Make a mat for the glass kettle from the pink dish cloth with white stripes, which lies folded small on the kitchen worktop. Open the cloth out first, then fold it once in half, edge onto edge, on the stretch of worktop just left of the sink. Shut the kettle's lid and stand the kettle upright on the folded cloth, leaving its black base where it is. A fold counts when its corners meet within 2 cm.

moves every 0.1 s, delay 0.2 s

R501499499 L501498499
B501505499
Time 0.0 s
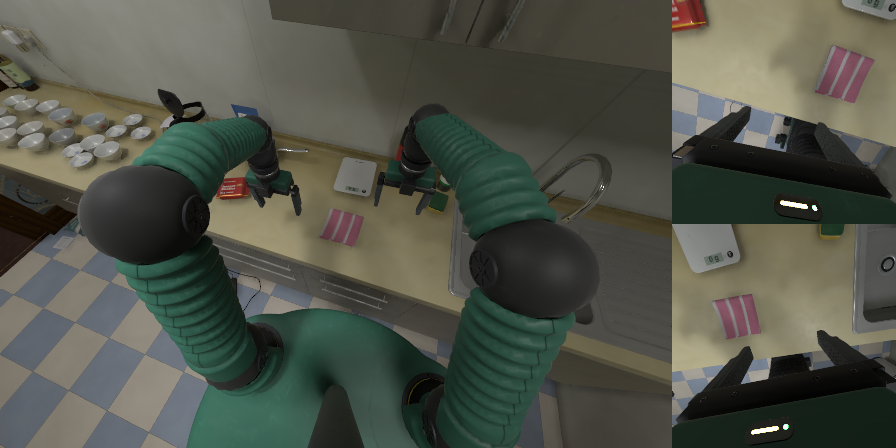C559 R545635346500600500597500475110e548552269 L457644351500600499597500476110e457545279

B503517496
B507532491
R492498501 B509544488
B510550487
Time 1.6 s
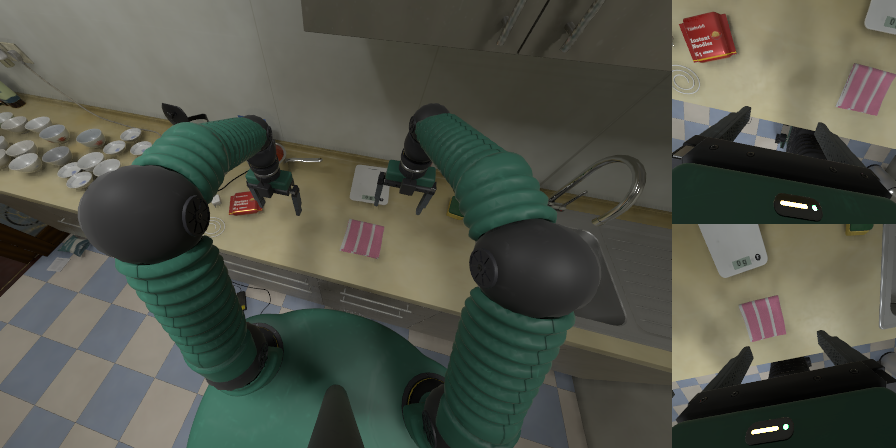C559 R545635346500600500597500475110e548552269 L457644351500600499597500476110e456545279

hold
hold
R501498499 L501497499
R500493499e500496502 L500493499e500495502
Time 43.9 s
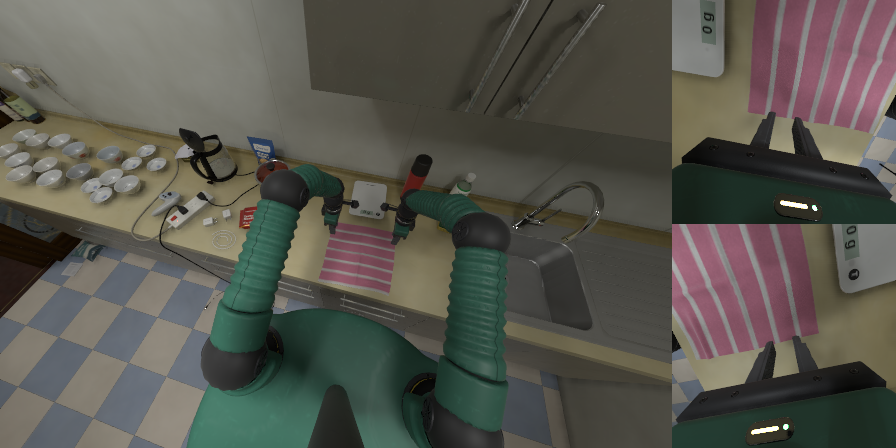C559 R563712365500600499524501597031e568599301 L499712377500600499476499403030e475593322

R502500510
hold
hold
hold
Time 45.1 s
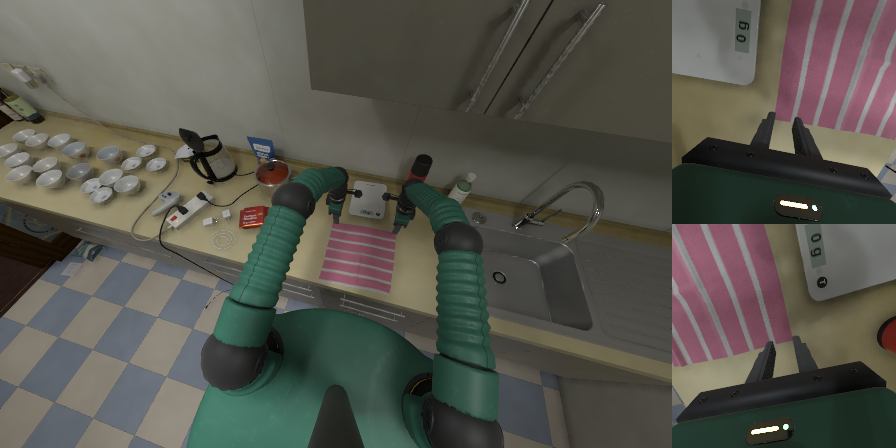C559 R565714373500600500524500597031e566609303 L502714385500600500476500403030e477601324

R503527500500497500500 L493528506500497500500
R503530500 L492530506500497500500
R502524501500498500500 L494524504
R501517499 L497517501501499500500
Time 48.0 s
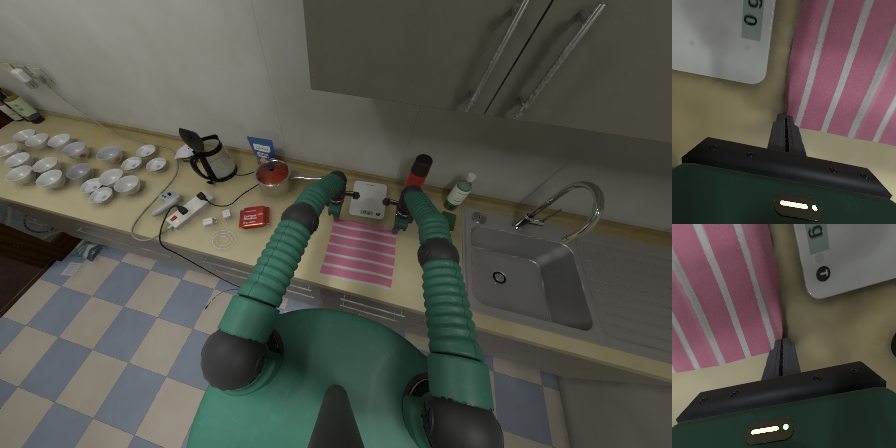C559 R569725377500600500524500597002e562630303 L502725394500600499476499403002e478626325

R499497497501501500500
hold
hold
hold
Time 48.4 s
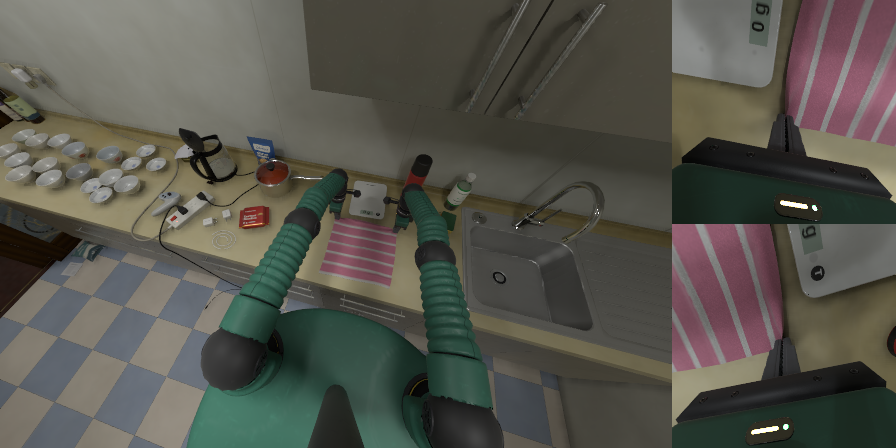C559 R569725377500600500524500597002e563630303 L502725394500600500476500403002e478627325

hold
R498490492501499499500 L498489492
R497481486501498499500 L497480486501498499500
R497475482501497500500 L496475482501497499500
R496475480501497500500 L495475479501498500500
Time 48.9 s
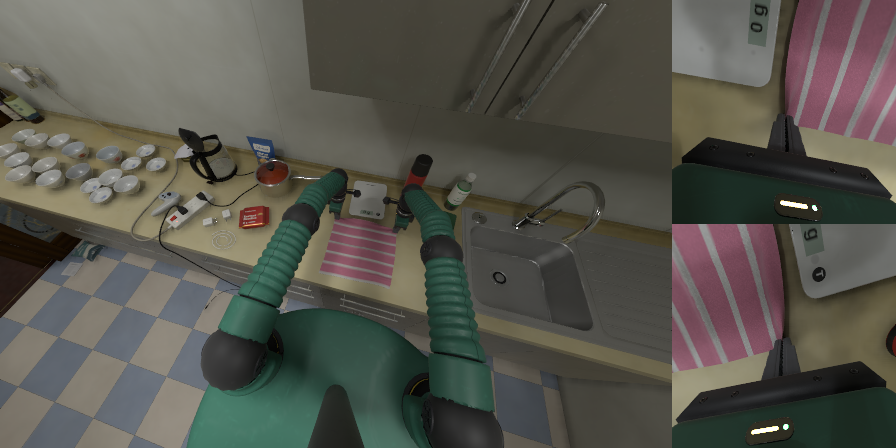C559 R568722375501600501523499597002e566618303 L501722392500600501477501403002e477616325

R494471476503498500500 L494471474503499500500
R492467469504499499500 L492468468505499499500
R491469462506500499500 L490469461506500498500
R490474458507500499500 L489474456507500498500
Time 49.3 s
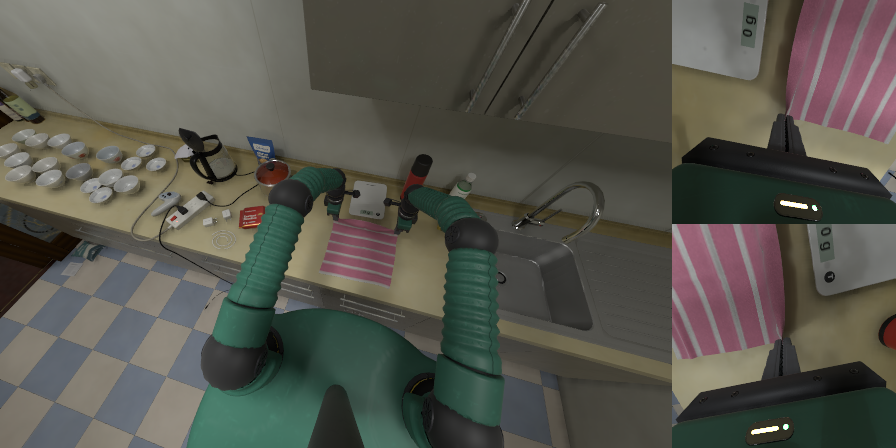C559 R566710365501600506520494598002e569594298 L499710382501600507480507402002e475591321

R489483455508500498500 L488483453508500499500
R489492454509500498500 L488493452508500499500
R489503455509500498500 L488503453508500498500
R488512457508500498500 L489512455509500498500
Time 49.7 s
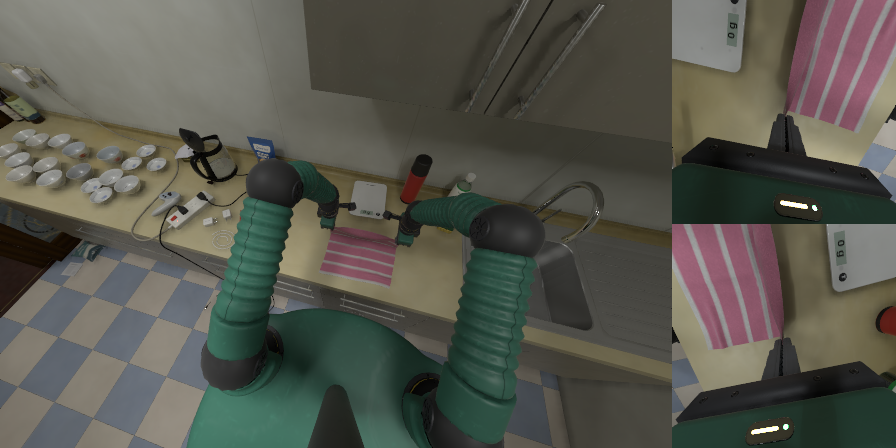C559 R562703348504598519520480596002e564572289 L495703365504598519480519404002e475571311

R488520459508500498500 L490520457509500498500
R490522463509500498500 L490522462509500499500
R496513478506500498500 L493514477506500499500e521511497
R500503493 Le505505501
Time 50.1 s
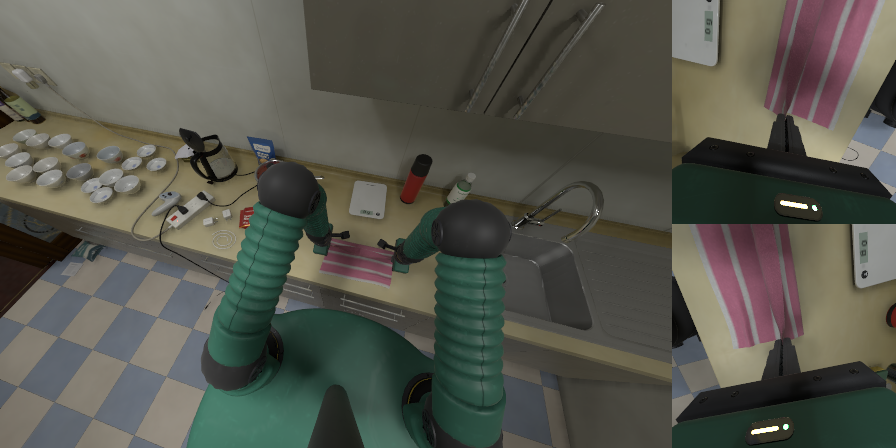C559 R557711331505595531519468593002e541571289 L490710347507595532481532407002e486570305

hold
L501499499
hold
R499498499501500500500
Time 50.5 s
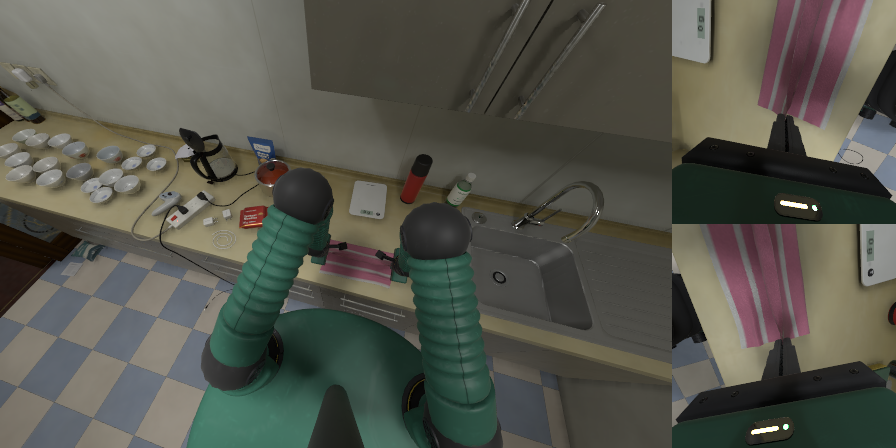C559 R557712329507594533519466592002e537573289 L490712345507594533481534408002e488571304

hold
R500499498
hold
hold
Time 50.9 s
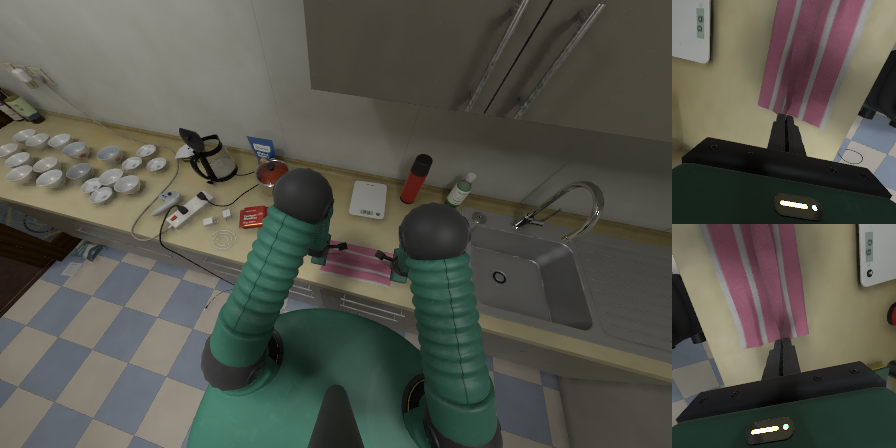C559 R557712329507594534519466592002e537573289 L490711345507594533481534408002e488571305

hold
hold
Le497500502
Le492500504
Le489500506
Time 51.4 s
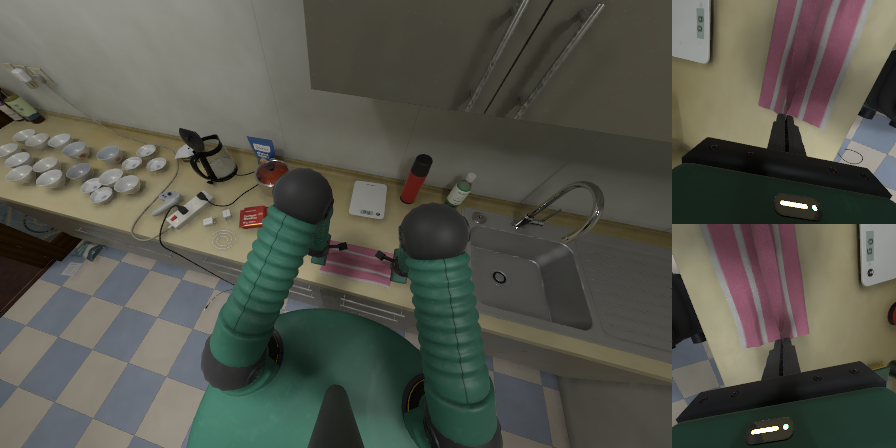C559 R557712329507594534519466592002e536573289 L490711345507594533481534408002e487571305

Le489500506
Re509499501
Re515498501
Re517497501
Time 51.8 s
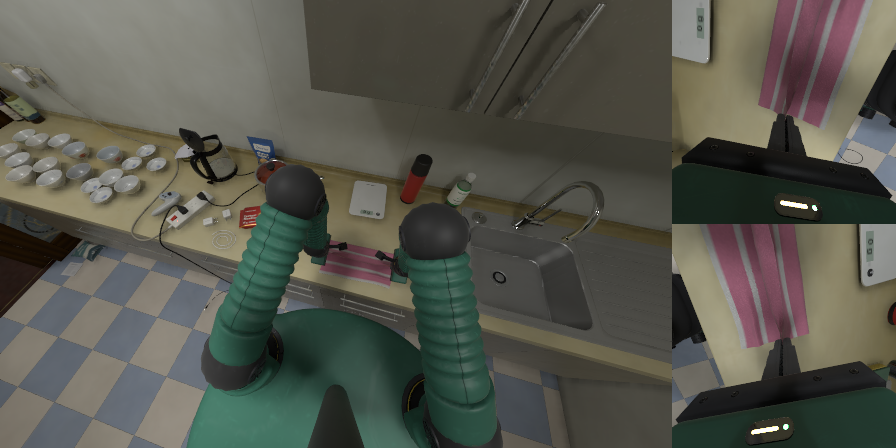C559 R557712329507594534519466592002e538573289 L490711345507594533481534408002e484570306

Re517498501
R498502495501500500500e509502503 L499502495502500500500
R495509485504501500500e494509506 L495508485504501499500e504510506
R493514477507501499500e483517509 L493514477507501499500e507517511
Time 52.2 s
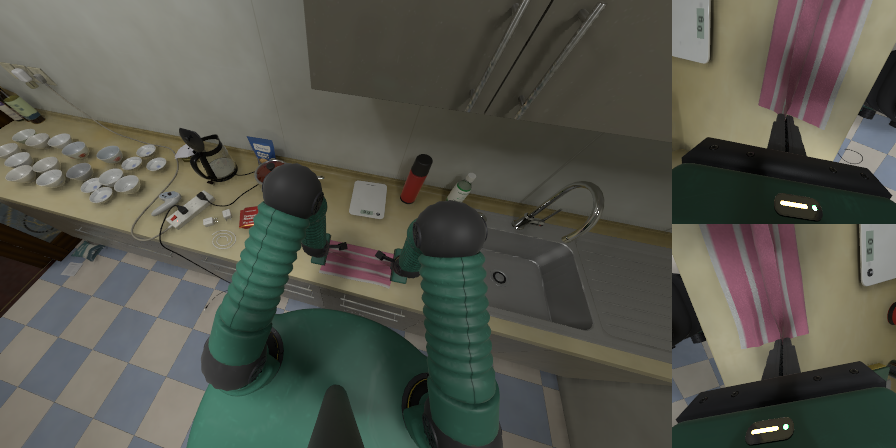C559 R557712329507594534519465592002e543572290 L490711345507594534481534408002e484571307

R492515473508501498500e478522511 L492516474508501498500e509523512
R493515475507501498500e482525512 L492515476507501498500
R494514480506500498500e491525512 L494514480506501498500
R496513484505500499500e496524512 L496513484505500499500
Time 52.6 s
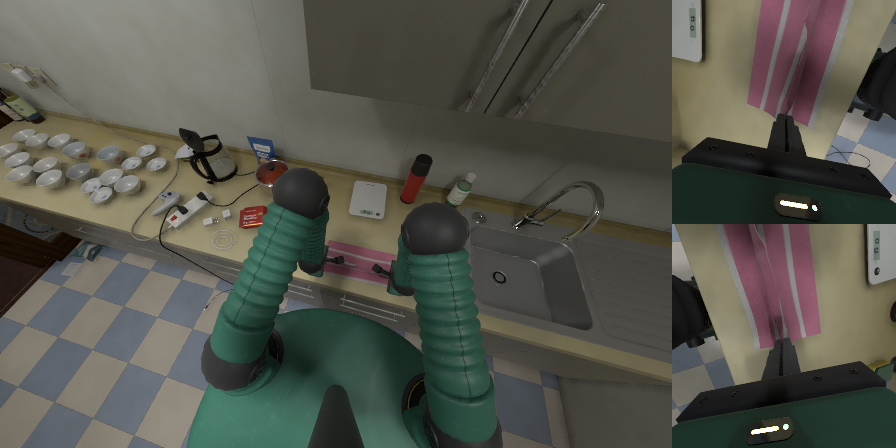C559 R554718320509590542520457588002e536580294 L487718336509590542480543412002e488579311

R498513487505500499500e498525511 L498513487505500499500
R498510491504500499500e502520509 L498510490504500499500
R499504495
hold
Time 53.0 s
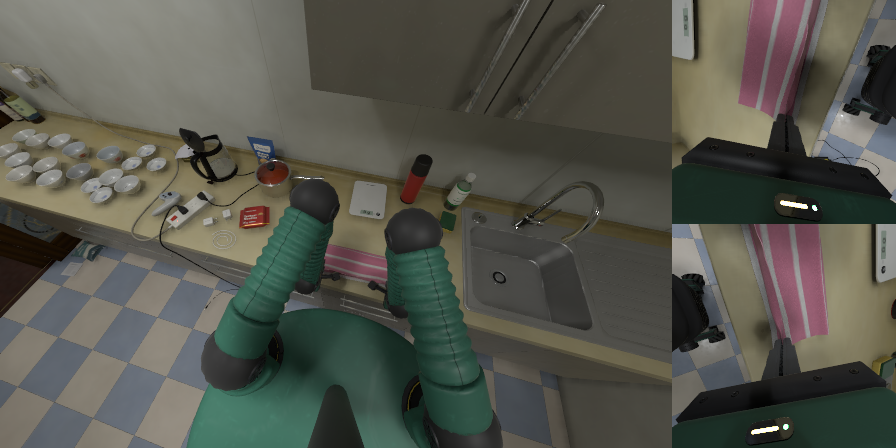C559 R553724314511587548519451585002e535590298 L485724329511587548481549415002e492591315

L500499499
R500499499
R500499499500500500514 L500499499500500500514
R500499499500500500506 L500498499500500500506
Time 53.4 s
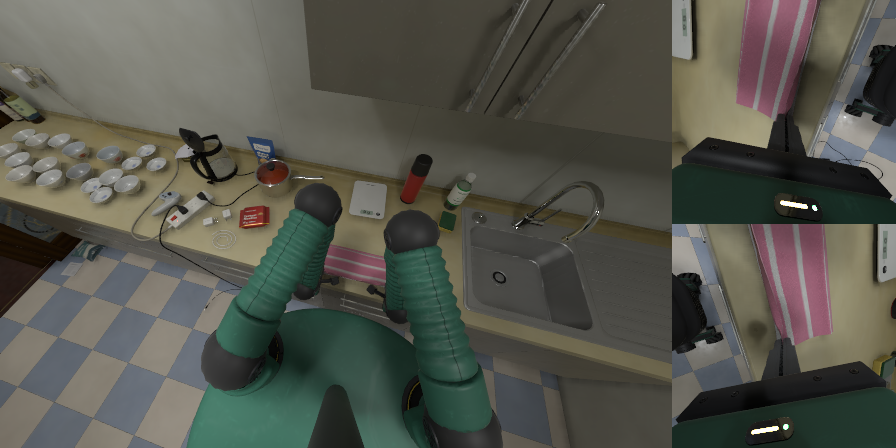C559 R553725313511587549519450584002e535591299 L485725329511586549481550416002e492591315

hold
hold
L500499499
hold
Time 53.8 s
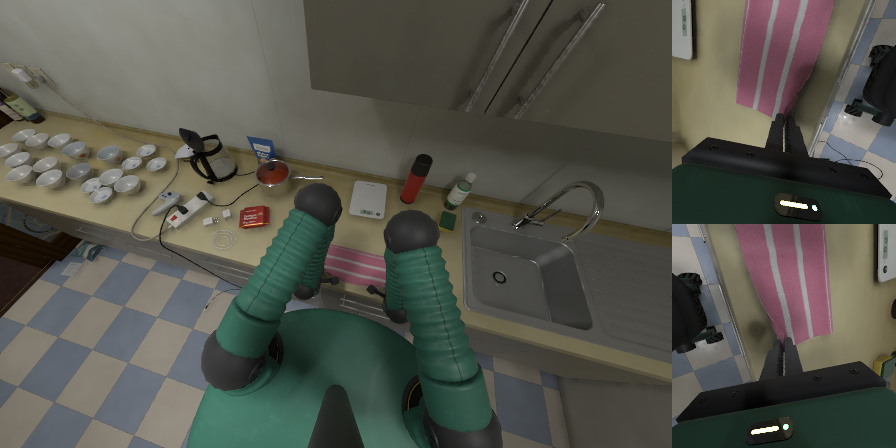C559 R553725313511587549519450584006e535591299 L485725329511587549481550416006e492591315

R500499499500500500507 L500499499500500500507
hold
hold
R500498499
R500496498497500501506 L500496498497500501507
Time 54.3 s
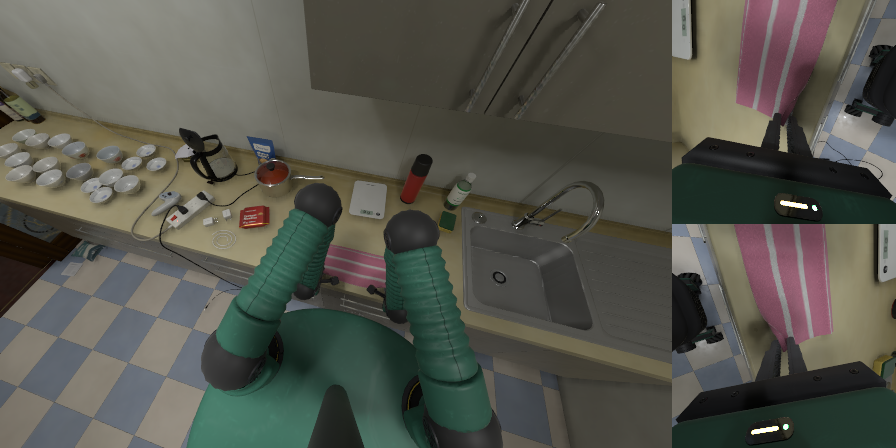C559 R553725313511587549519450585013e535591299 L485725329511587549481550416013e492591315

R499491494490500503500 L499491494490500503500
R498486493484500504506 L499485493484500504505
R499481496481500504500 L500481496482500504500
R500477499481500504505 L500478500481500505505
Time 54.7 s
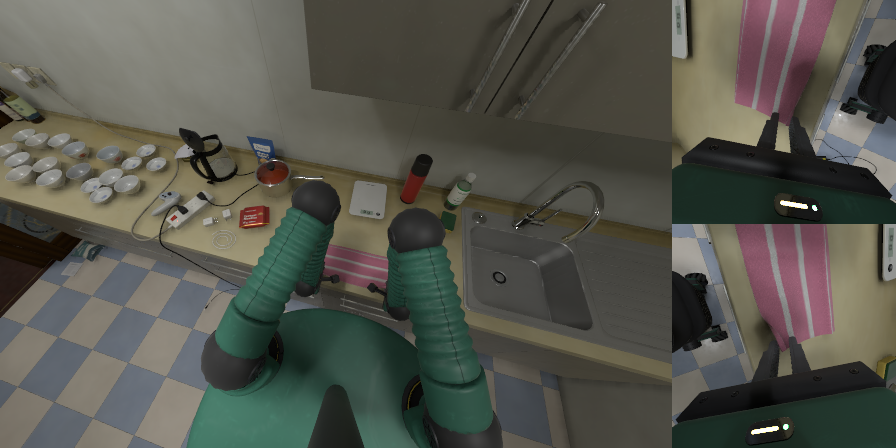C559 R552723312509591540520459589025e539582295 L485723327509591540480541411025e488582312

R501476501481500504500 L500476502481500505500
R502480502484500504500 L499479502484500504500
R502488501 L500488500
L500496499
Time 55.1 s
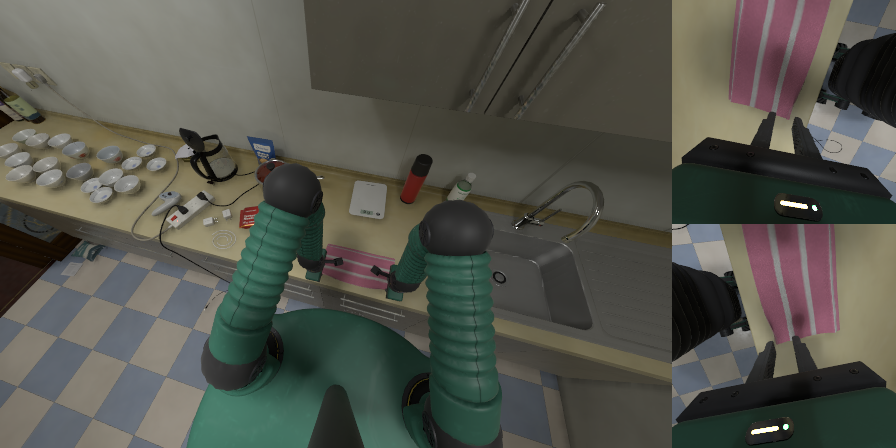C559 R552714312503599515522484596030e548569288 L485714328503599515479516404030e480568307

L500499499499500500500
hold
hold
R510494499499504500500 L494489507500494498503
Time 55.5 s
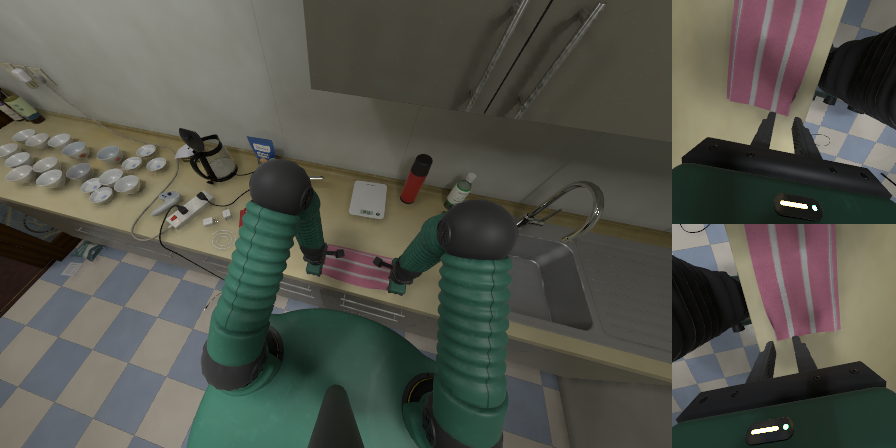C559 R553713312502599511522489597030e549568288 L485712328502599510478510403030e479568306

R520489500498507501500 L489480514500487495504
R524487500498509501500 L487477517499484494500
R524487500498509501500 L486478517499484494500
R525487500498509501500 L486478517499484494500
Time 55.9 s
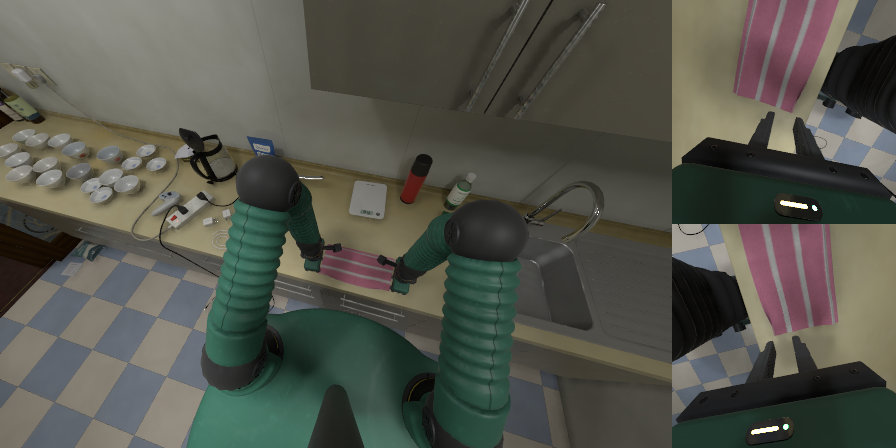C559 R558710312502600509528491595030e555566285 L482708332505599510491511401034e469563305

R525488500498509501500 L487477517499484494504
R525488499498509500500 L487477517499484495500
R524487500499508500500 L487478517499484495500
R524487500499508501500 L487478518499484494500
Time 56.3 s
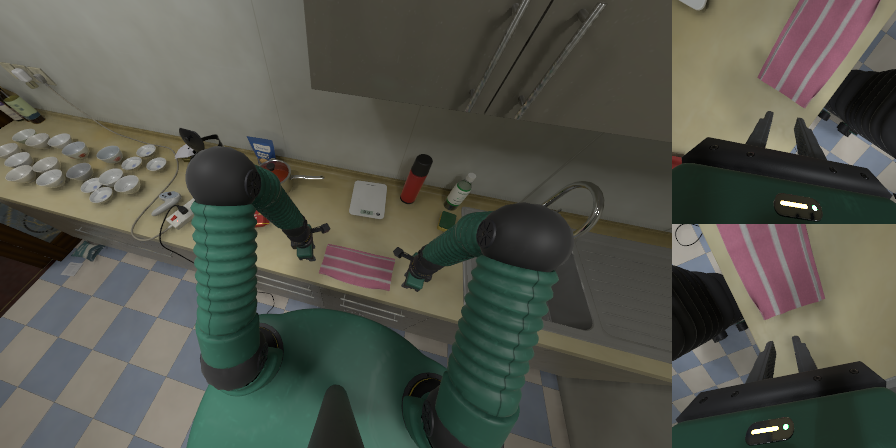C559 R569705313501600505541494591030e563563282 L476698340511599511515509402038e458558302

R524488499498509501500 L486477517499484494504
R525488500498509501500 L486477518499484494500
R525487499498509501500 L487478517499485494500
R525487499498509501500 L487477517499485494500
